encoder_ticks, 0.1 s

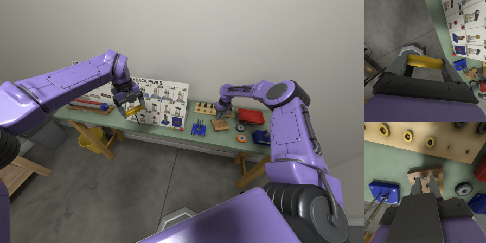R joints 109 40 22 61 -24 -64 23, 577 -467 55, 0 0 -100, -17 -98 0, 23. L joints 116 9 65 64 90 103 36, 583 39 286, 0 1 -100, 36 -93 0, 83. Torso joints 836. Base. Camera 123 -27 688, 61 -22 -76, -35 -94 0
3289,2505,2294,2743,1771,1319,2307,23,3369,2154,2790,2771,3067,3218,2460,83,836,0,0,2048

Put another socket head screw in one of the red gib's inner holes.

3276,2503,2295,2738,1770,1330,2301,23,3369,2154,2790,2771,3067,3218,2460,73,836,0,0,2048
